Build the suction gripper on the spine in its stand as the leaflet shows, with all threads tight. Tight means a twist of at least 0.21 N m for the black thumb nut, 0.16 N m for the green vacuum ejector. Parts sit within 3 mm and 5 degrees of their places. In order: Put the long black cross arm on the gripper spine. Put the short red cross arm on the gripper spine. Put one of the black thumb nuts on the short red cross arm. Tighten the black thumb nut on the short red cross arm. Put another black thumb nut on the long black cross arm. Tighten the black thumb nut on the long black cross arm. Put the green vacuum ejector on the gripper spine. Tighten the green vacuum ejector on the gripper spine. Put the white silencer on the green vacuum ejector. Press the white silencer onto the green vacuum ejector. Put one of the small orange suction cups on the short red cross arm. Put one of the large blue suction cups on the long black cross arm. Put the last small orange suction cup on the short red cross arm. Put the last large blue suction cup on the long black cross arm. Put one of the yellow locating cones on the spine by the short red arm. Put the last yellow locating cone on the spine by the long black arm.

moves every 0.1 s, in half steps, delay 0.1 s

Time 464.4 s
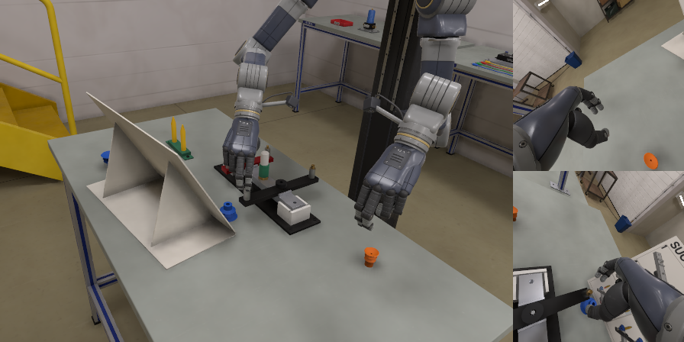C530 R500626466500600500484500401054t515512624i524582626m506581626r490540566l478539560e500581570 L558608407500600500567501575037t515479624i524427625m506427625r490460566l479461560e609596484

Rt500504500i500495500m500494500
Rt500504500i500495500m500494500
Rt500504500i500494500m500494500
Rt500504500i500494500m500494500
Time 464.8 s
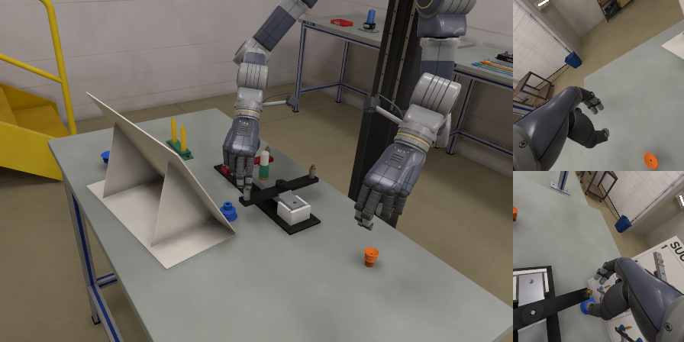C530 R500625466500600500484500401042t515517624i524575626m506573626r490540566l478539560e500581570 L558608407500600500567501575037t515479624i524427625m506427625r490460566l479461560e609596484

Rt500504500i500494500m500494500
Rt500504500i500494500m500494500
Rt500504500i500494500m500494500
Rt500505500i500494500m500494500
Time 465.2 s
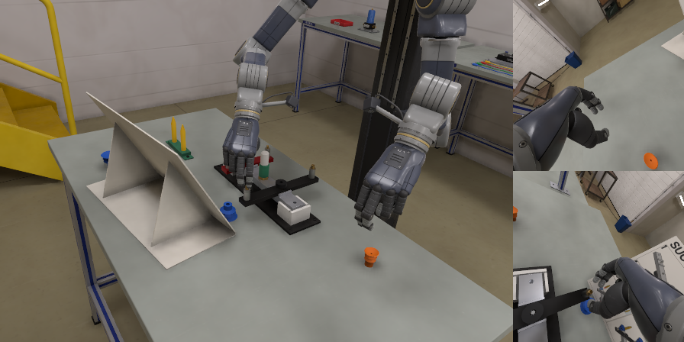C530 R500625466500600500484500401031t515521624i524568626m506566626r490540566l478539560e500581570 L558608407500600500567501575037t515479624i524427625m506427625r490460566l479461560e609596484

Rt500505500i500494500m500494500
Rt500505500i500494500m500494500
Rt500505500i500494500m500494500
Rt500505500i500493500m500494500
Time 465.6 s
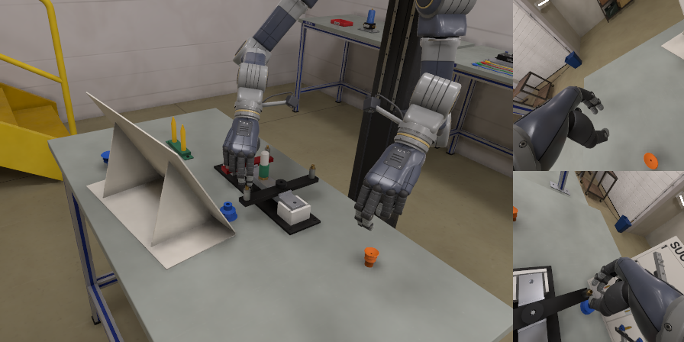C530 R500625466500600500484500401018t515527625i524561626m506558626r490540566l478539560e500581570 L558608407500600500567501575037t515479624i524427625m506427625r490460566l479461560e609596484

Rt500505500i500493500m500494500
Rt500505500i500493499m500495499
Rt500506500
Rt500506500
